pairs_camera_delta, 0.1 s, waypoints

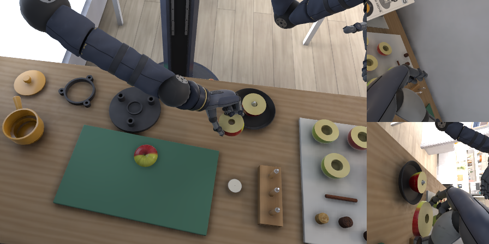R 132 0 785, 45 73 52, 71 -64 29, 45, tips 15 6 124, 14 88 125, 6 45 64, -10 42 58, -22 41 52. L 394 -154 619, -79 55 -29, -56 -83 -4, 96, tips 15 12 123, 21 -106 124, 4 -106 125, -13 -107 122, -28 -104 102. Camera 797, 3 -44 -90

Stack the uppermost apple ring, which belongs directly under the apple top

R: position x=+37 y=-32 z=+19 rotation rx=-1.1 ry=+1.4 rz=+1.8 grip=-14 thumb thumb_x=+0 thumb_y=+8 thumb_z=+0 index index_x=+0 index_y=-8 index_z=+0 middle middle_x=+0 middle_y=+0 middle_z=+0 ring ring_x=+1 ring_y=-1 ring_z=+1 little little_x=+1 little_y=-1 little_z=+0 | L: position x=+0 y=+0 z=+0
